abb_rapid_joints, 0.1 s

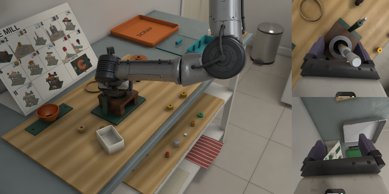R joints 49 24 -36 87 46 -115 35, 583 -213 1225, 0 0 -100, 0 100 0, 94. L joints 26 24 -83 99 67 -73 94, 191 8 950, -54 -28 -79, -46 89 0, 82. Torso joints 633. Base. Camera 829 525 1526, -68 -42 -60, -53 85 0
T_ROB_R: MoveAbsJ [48.9,23.7,-35.9,87.1,46.3,-115.2,34.7], vmax, fine, tool0;
T_ROB_R: g_MoveTo 94.0;
T_ROB_L: MoveAbsJ [25.8,24.3,-82.8,98.8,67.4,-72.9,94.4], vmax, fine, tool0;
T_ROB_L: g_MoveTo 82.4;
Set_torso [632.9];
Set_base [0.0,0.0,0.0];

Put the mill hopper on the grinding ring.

T_ROB_L: MoveAbsJ [25.7,24.3,-82.8,98.9,67.3,-72.8,94.4], vmax, fine, tool0;
T_ROB_L: g_MoveTo 93.6;
Set_base [-0.2,0.0,0.0];
